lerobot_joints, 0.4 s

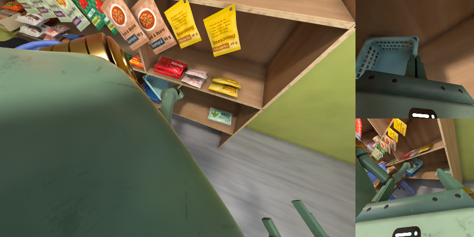R joints 23 -12 20 122 -152 143 -105, 459 -93 363, 9 99 -7, 95 -11 -29, 110. L joints 30 -12 63 96 29 -35 109, 476 588 140, 60 63 -48, 26 -73 -64, 3. Torso joints 55. Camera 242 61 725, 18 45 -87, 93 -37 0
{"right_j1.pos": 23.5, "right_j2.pos": -12.1, "right_j3.pos": 20.1, "right_j4.pos": 122.1, "right_j5.pos": -152.3, "right_j6.pos": 142.6, "right_j7.pos": -104.6, "right_grip.pos": 100, "left_j1.pos": 30.4, "left_j2.pos": -11.6, "left_j3.pos": 62.5, "left_j4.pos": 95.6, "left_j5.pos": 28.9, "left_j6.pos": -34.7, "left_j7.pos": 108.9, "left_grip.pos": 2, "t1.pos": 55.3}

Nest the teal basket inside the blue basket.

{"right_j1.pos": 23.5, "right_j2.pos": -12.1, "right_j3.pos": 20.1, "right_j4.pos": 122.1, "right_j5.pos": -152.2, "right_j6.pos": 142.6, "right_j7.pos": -104.6, "right_grip.pos": 100, "left_j1.pos": 43.3, "left_j2.pos": -12.1, "left_j3.pos": 76.7, "left_j4.pos": 91.1, "left_j5.pos": 14.0, "left_j6.pos": -26.8, "left_j7.pos": 112.3, "left_grip.pos": 0, "t1.pos": 55.3}
